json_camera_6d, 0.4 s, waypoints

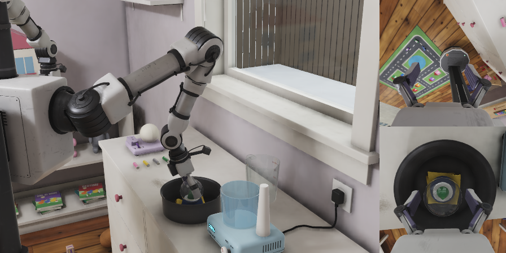R 11 218 1541, 32 86 41, 31 31 -90, 96. L -554 -97 1840, 3 94 33, 93 9 -35, 96. Camera 1640, -3 -94 -33
{"right": {"position": [0.011, 0.218, 1.541], "rotation": [0.894, -0.414, 0.170, 0.313, 0.309, -0.898], "gripper": 0.096}, "left": {"position": [-0.554, -0.097, 1.840], "rotation": [0.364, -0.315, 0.877, 0.931, 0.092, -0.353], "gripper": 0.096}}

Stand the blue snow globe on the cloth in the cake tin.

{"right": {"position": [0.009, 0.149, 1.517], "rotation": [0.894, -0.414, 0.170, 0.313, 0.307, -0.899], "gripper": 0.096}, "left": {"position": [-0.555, -0.097, 1.840], "rotation": [0.364, -0.316, 0.876, 0.931, 0.093, -0.353], "gripper": 0.096}}
